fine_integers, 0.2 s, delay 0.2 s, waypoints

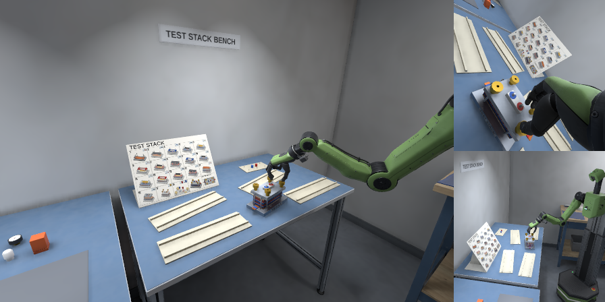R 604 -271 138, 2 -17 -99, 99 -11 4, 36, tips 15 21 124, 24 72 125, 6 72 125, -10 41 66. Base. Camera 539 613 559, 32 -89 -32, -94 -34 1
60449,-27099,13795,22363,20003,-1513,3604,1464,2126,12393,2369,7220,12533,649,7239,12504,-979,4066,6592,0,0,0

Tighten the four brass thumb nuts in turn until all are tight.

58427,-28282,11278,20842,20805,-2752,3651,1478,2131,12395,2400,7239,12458,646,7245,12500,-977,4066,6602,6,0,2
